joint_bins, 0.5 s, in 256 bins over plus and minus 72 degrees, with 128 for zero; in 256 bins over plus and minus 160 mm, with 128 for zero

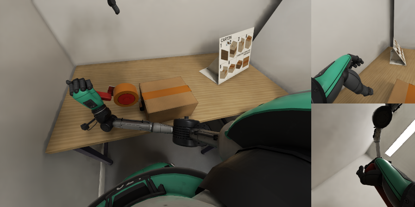R joints 37 2 -67 69 52 69 -69, 532 119 1041, 94 6 33, -33 30 89, 0, tips 38 65 102, 20 35 74, 6 33 72, -9 31 68, -23 37 54. L joints 100 13 -63 65 93 -60 17, 588 -116 1253, -6 -50 -86, -75 60 -29, 85, tips 15 3 124, 21 -97 125, 4 -97 125, -12 -97 122, -27 -96 106. Torso joints 279. Base. Camera 110 -30 1325, 54 -26 -80, -39 -92 4

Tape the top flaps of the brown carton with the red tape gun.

139 118 122 123 140 129 121 0 128 128 128 128 128 128 128 128 128 128 128 128 128 128 128 128 128 128 128 128 128 128 225 128 128 128 128 128 128 128 128 128 128 128 128 128 128 128 128 128 128 128
